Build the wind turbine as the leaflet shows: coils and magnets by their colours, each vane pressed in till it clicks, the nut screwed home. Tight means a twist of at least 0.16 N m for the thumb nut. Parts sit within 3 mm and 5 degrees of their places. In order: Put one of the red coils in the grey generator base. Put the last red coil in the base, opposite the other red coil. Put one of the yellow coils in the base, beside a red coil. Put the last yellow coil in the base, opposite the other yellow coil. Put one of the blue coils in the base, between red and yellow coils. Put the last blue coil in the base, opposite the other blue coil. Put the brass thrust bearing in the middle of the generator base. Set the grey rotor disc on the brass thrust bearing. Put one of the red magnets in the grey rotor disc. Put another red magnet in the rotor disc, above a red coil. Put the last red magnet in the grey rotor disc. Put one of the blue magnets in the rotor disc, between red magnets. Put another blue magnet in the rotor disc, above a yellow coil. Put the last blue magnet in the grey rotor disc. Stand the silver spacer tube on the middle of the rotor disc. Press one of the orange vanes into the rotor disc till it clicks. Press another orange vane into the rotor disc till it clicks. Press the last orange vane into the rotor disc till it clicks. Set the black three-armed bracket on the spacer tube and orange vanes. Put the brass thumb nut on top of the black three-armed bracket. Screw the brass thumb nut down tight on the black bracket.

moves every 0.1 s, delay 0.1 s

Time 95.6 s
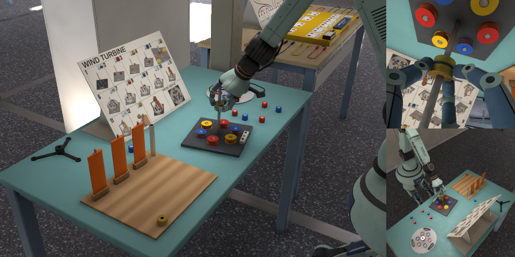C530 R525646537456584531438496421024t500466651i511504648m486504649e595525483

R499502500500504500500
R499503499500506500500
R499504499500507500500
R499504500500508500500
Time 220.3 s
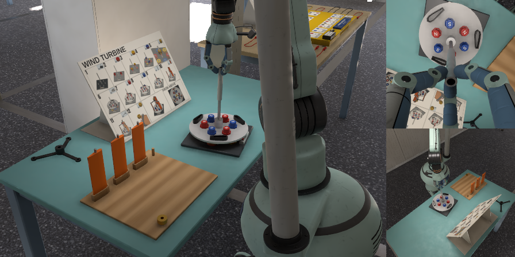C530 R526618541500600500444500417010t500487646i513506646m489506646e544515465

R500522500
R500520500
R500517500
R500512500
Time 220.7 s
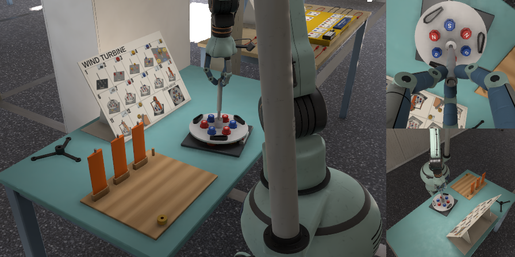C530 R526628541500600500444500417010t500487646i513506646m489506646e543517470

R500508500
hold
hold
hold
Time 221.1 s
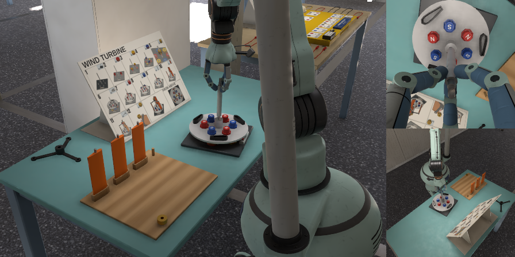C530 R526632541500600500444500417010t500487646i513506646m489506646e542518472

R500501500
R500502500
R500503500
R500503500
R500503500t501512494i488492493m510493494
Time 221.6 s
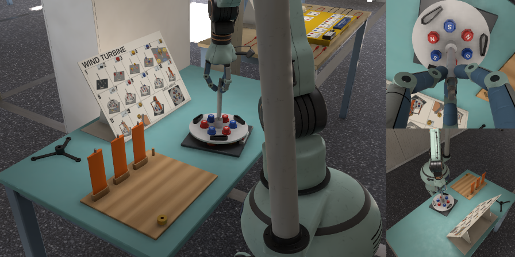C530 R526632541500600500444500417010t500487646i513506646m489506646e542518473

R501504500
R501504500
R500504500
R500503500
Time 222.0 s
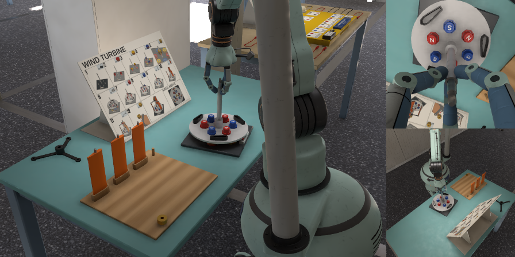C530 R526634541500600500444500417010t500488646i513507646m489506646e542518474

R500503500
R500502500
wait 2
Rt500506497i494496497m506497497
Rt500499500i499500500m501500500
Rt500498500i502501500m498501500
Rt500496500i504502500m496502500
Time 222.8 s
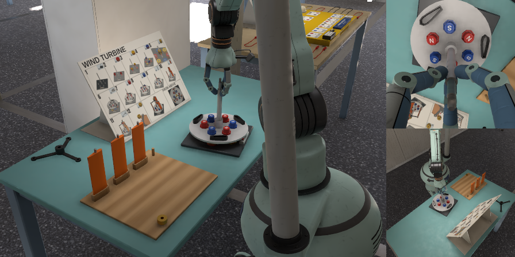C530 R526635541500600500444500417012t500487646i513507646m488506646e541518474

Rt500489500i509505500m491505500
Rt500489500i509505500m491506500
Ri505503500
Rm497502500
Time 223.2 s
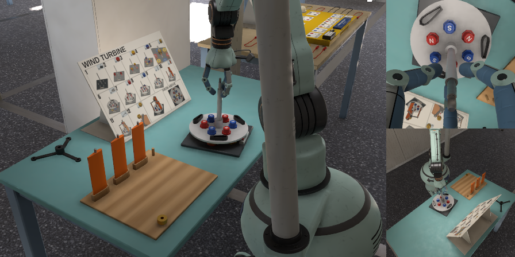C530 R526635541500600500444500417030t500477647i521511646m481511646e541518474

hold
hold
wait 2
R500496500t500490500i509506500m491505500
R500491500
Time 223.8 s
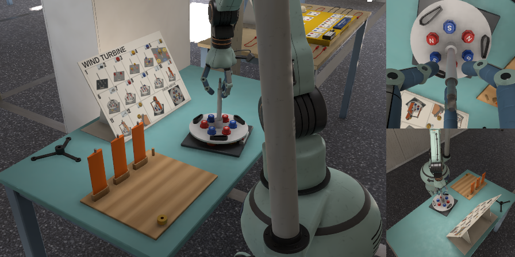C530 R526635541500600500444500417036t500473646i523513646m478513646e541518474

R500483500
R500475500
R499467500
R497463499500501500500
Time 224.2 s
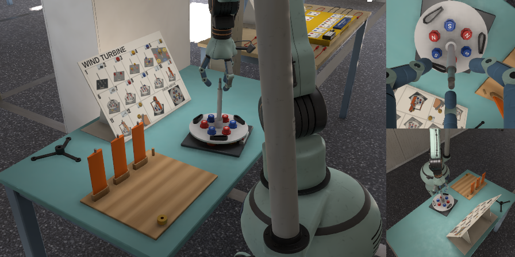C530 R526626541500600500444500417055t500464646i531518646m469518646e543517470

R493470496500505500500
R488482493499509500500
R483492491499513500500
R481499489500515500500
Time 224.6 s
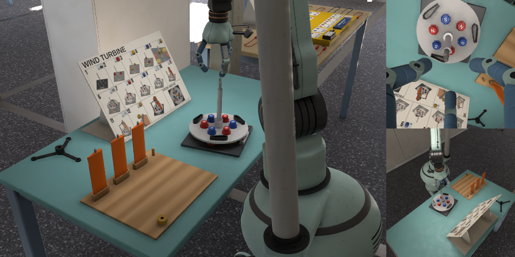C530 R522615538500600500436500423056t500464646i531518646m469518646e544515463

R481502488500516500500
R480502487500516500500
R479502487500516500500
R479502487499516501500
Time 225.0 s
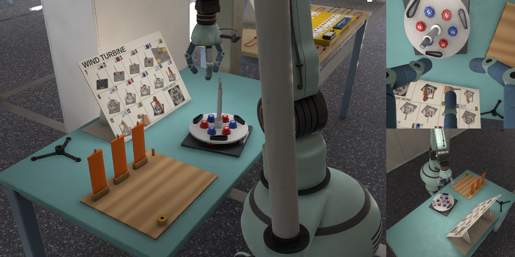C530 R514616533501600501419501441056t500464646i531518646m469518646e544515461

R479503487499517501500
R480503487500517500500
R479502487500516500500
R479502488500516501500
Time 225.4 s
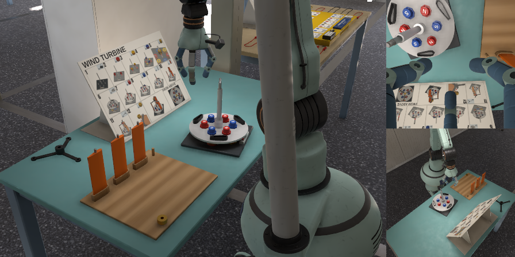C530 R505617527501600500407501463056t500464646i531518646m469518646e544515460

R480502488500516501500
R480502488499516500500
R479502488499516500500
R479503488500516501500
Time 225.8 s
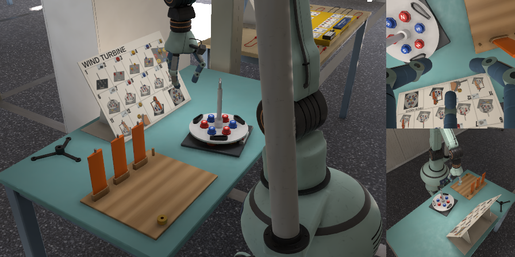C530 R496617522501600500401501487056t500464646i531518646m469518646e543515461

R479503488500516501500
R479502488500516501500
R479502488500516500500
R480502487500517500500
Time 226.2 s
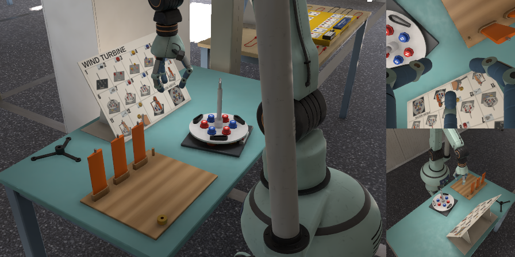C530 R486619517500600500401500512056t500464646i531518646m469518646e541515462

R482502488499517501500
R484503490499516501500
R483506489500514500500
R481510486500512500500
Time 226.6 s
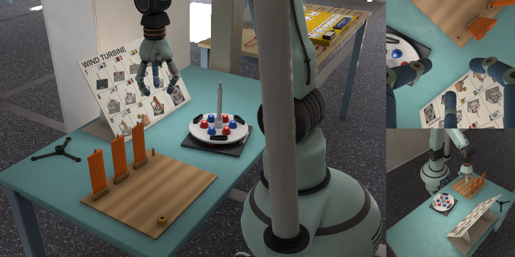C530 R478620511500600500407500536056t500464646i531518646m469518646e538516463

R478517483500509501500
R477523481500506501500
R480524483500504501500
R485521487500503501500
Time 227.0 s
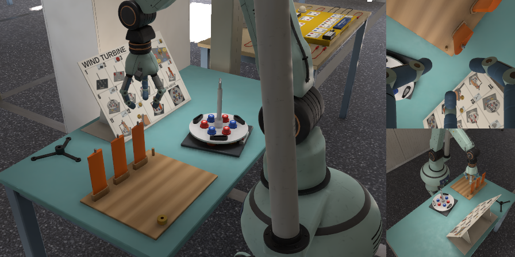C530 R469628504500600500412500547056t500464646i531518646m469518646e532518465

R490514491
R494508494499501500500
hold
hold
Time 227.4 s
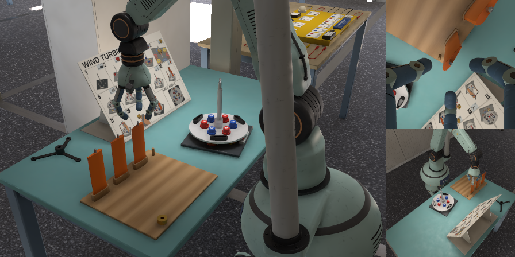C530 R465634500500600500413500550056t500464646i531518646m469518646e527520466

R500500500
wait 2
R500503500
R500507500
R500513499
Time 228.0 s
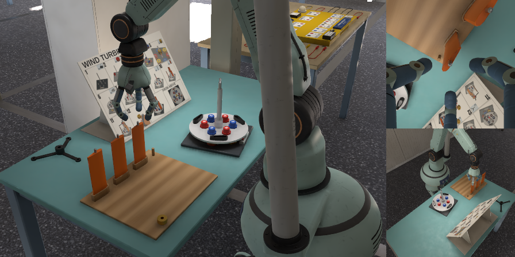C530 R465634500500600500413500550056t500464646i531518646m469518646e527521467

R499519499
R499526499
R500531499
R500533500
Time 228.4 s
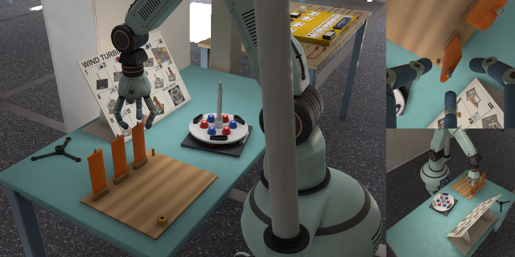C530 R465642500500600500413501550056t500464646i531518646m469518646e522523469

R500533500
R500527500
R500521499
R500515499
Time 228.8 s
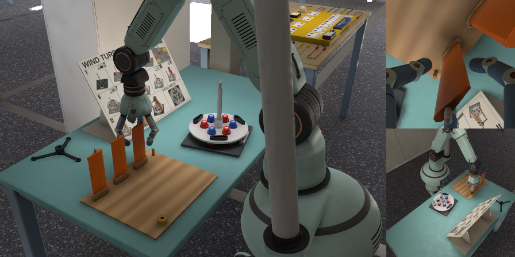C530 R465656500500600499413501550056t500464646i531518646m469518646e515528473

R500509500
R500504500
hold
R500500500
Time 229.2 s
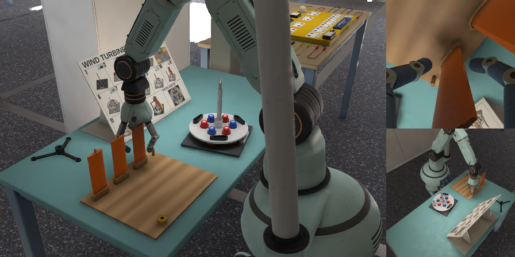C530 R465661500500600500413500550056t500464646i531518646m469518646e512530474

hold
Rt500505500i496498500m504498500
hold
Rt500505500i496498500m504498500
Rt500505500i496498500m504498500
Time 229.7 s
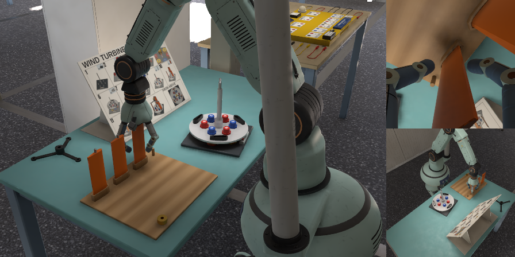C530 R465661500500600500413500550048t500468646i528517646m472516646e512530474

Rt500505500i497498500m504498500
Rt500505500i497498500m504498500
Rt500505500i497498500m504498500
Rt500505500i497498500m504498500
